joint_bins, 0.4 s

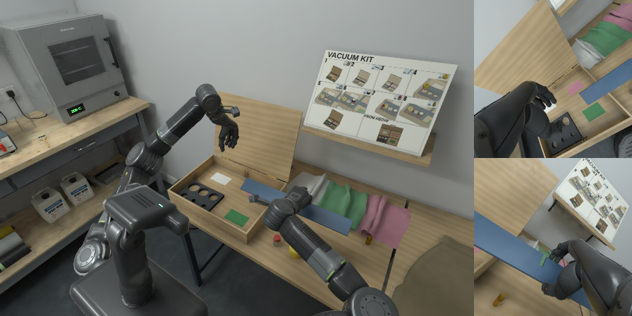R joints 105 42 -83 114 -143 79 -105, 601 -131 192, 44 0 -90, 90 0 44, 50, tips 14 12 124, 23 77 125, 6 77 125, -10 43 56, -22 42 51. L joints 123 22 -69 56 80 -107 32, 597 168 340, -26 0 -97, -96 3 26, 39, tips 15 -20 124, 21 -74 125, 4 -74 125, -12 -75 122, -27 -77 109. Torso joints 181. Base. Camera -26 -366 903, 63 49 -60, 58 -81 -6

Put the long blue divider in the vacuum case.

123 114 121 140 90 142 150 93 128 128 128 128 128 128 128 128 128 128 128 128 128 128 128 124 116 127 114 128 128 126 104 128 128 128 128 128 128 128 128 128 128 128 128 128 128 128 128 128 128 128
